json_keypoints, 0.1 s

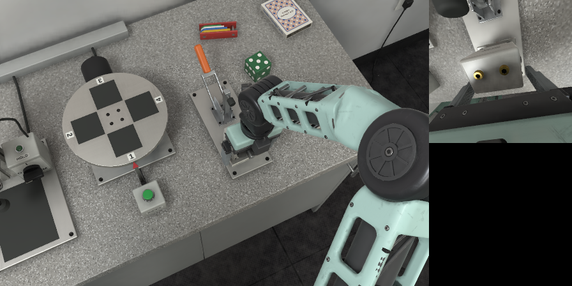R 668 69 60, -5 5 -100, 70 -71 -7, 103. Camera 292 11 949, 38 14 -91, 34 -94 0
{"arm": {"points": [674.0, 62.6, 180.1, 624.3, 112.7, 65.0, 711.3, 25.5, 55.8]}}

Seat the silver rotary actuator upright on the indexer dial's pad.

{"arm": {"points": [685.0, 85.8, 180.6, 641.3, 129.4, 60.6, 728.4, 41.9, 60.6]}}
